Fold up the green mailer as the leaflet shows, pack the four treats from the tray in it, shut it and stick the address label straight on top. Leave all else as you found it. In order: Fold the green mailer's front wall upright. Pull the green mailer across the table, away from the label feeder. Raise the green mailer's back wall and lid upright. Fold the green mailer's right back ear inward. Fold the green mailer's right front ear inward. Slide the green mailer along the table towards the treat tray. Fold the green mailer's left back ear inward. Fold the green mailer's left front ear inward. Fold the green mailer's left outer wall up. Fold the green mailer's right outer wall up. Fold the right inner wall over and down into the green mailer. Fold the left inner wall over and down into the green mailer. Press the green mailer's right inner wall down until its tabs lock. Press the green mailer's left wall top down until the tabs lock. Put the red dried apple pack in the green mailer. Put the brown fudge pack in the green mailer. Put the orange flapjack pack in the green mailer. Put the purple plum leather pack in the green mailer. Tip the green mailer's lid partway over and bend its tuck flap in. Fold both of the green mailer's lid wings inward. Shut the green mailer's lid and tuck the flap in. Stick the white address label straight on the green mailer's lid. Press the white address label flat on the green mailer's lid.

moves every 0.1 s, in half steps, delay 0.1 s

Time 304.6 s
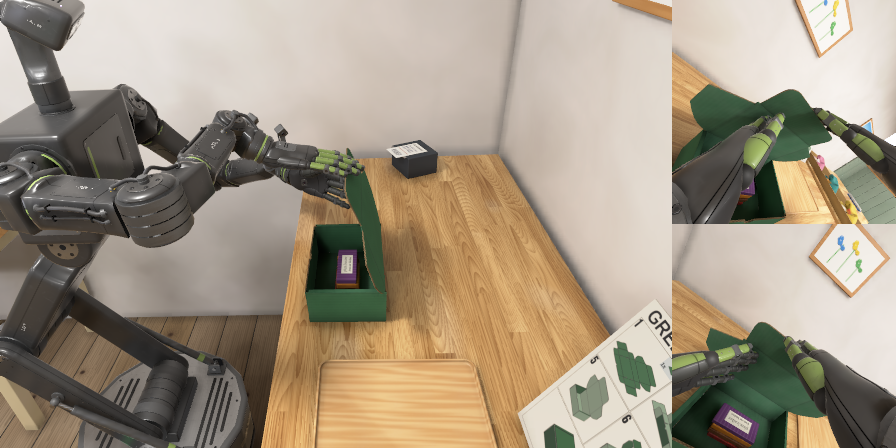C533 R484625474536593499593464496028t555604574i527641599m504652603r482643599l460625583e428589399 L480634485496500400400500504029t555396575i526357597m505347602r482355597l460377585e397661572

R493510497i499497504m500501499r500498502l500499501 L501498504
R487516499 L501500512
R484520498i499498503l501498502 L501502516
R482522498499500503500i499498503l501497503 L504504517
R482524498500500500500r500499502 L507504517m501498498
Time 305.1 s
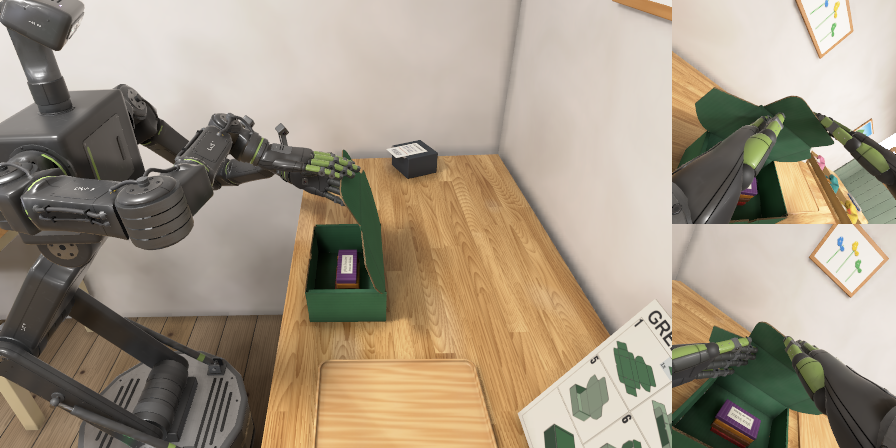C533 R481626474537593499593463496029t555604574i526644597m504653602r482642599l460624583e428590399 L480634487495500400400500505029t555396575i526357597m504349604r482355597l460377585e397661573

R484526498500500500500i500498502 L506504516
R484526498500502500500i500497504r500500501l500497503 L504504514m501497497
R484524498501502497500i499497504r500501499l500497503 L505504511m501497497
R486526497499500496500i499497503r500503497 L505504511i501499499m501497497
R489522498499500496500l500498503 L503504508m501497497
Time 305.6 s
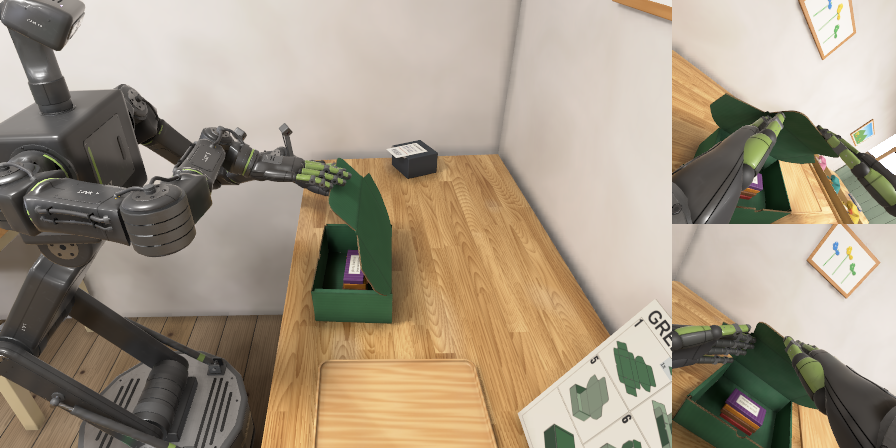C533 R477632474542591498591458496029t555604574i527643598m504653602r482642600l461621586e428593399 L482636491495500400400500505029t555396575i526358598m504347603r482355597l460377585e396661574

R492518498501500497500r500502498e500506500 L501502504
R494512499 Li502498498m501497496
Ri499500499l500501499 Lm501499498
Ri499500498l500502498 Lm501500499
Ri499501497
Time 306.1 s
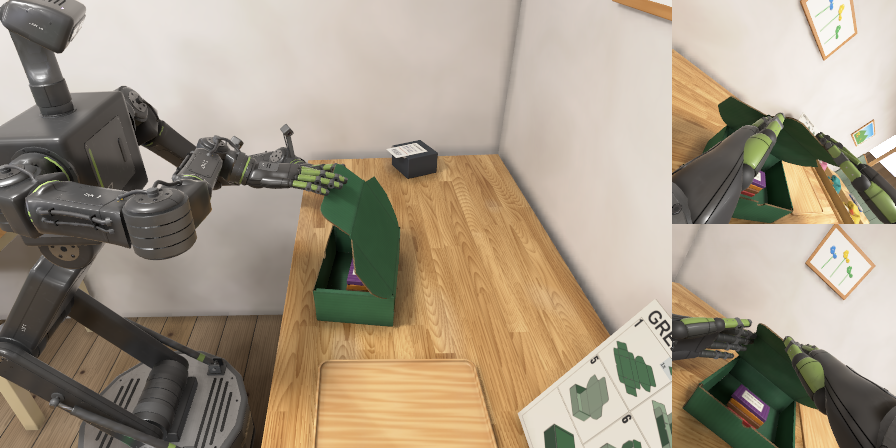C533 R476635474544590498589456496028t555604574i527640601m504653602r482645598l460621588e429595399 L483637492495500400400500505030t555396575i526357598m505345600r482355597l460377585e396662575

Ri499501497l500502498 Li503498497m499499498
R496502498i499502496 Lm499499498
R494506499500500500500i499503495 L499496498500500500500m499499498
R492512498i499503494 Lm500499498
R489516498499500498500i499504493 L498496497i503498498
R489518498i499504493
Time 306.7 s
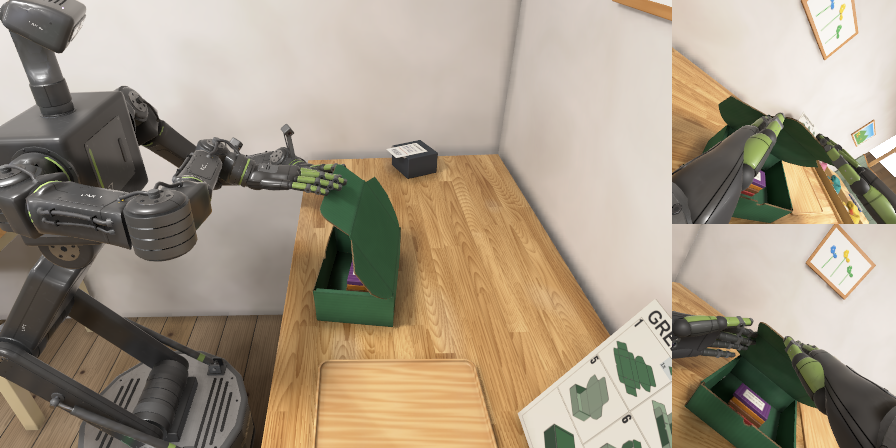C533 R475636474545590499589455496029t555604574i527643597m504653602r482645598l460623585e429596399 L483637492495500400400499505028t555396575i526357597m504349605r482355597l460377585e396662575

R489520498i500503493l499500499 L498496497i504498497
R487522499501502497500i500503493l499499501 Li505498497
R487520499501502494500l499498502 L498496497
R488520501501500494500i501499502
R490522499499500496500i500496508l500497504 L499496498i506498497
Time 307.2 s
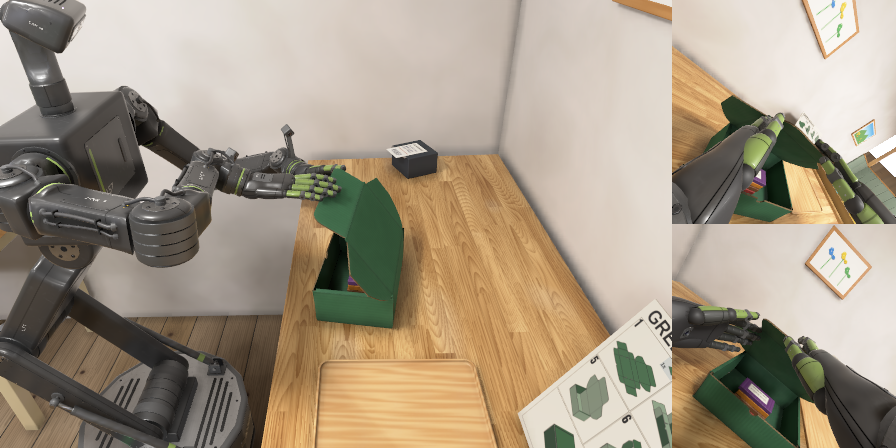C533 R473640474548588498588452496031t555604574i526648589m504653602r482646597l460625582e429599400 L483637491495500400400499505028t555396575i525357597m504350606r482355597l460377585e396662574

R491522501499500496500i500494509l500497504 L498498497i505499499
R493520500501500494500i500496505l500496504e502510506 L497500495i499501501
R497522499501500494500i500499502 L497500495i497501502
R497524499500500493500i500500501l500496504 Li496502502m502496495
R496522498500500493500i500499501 L499500496m503496494
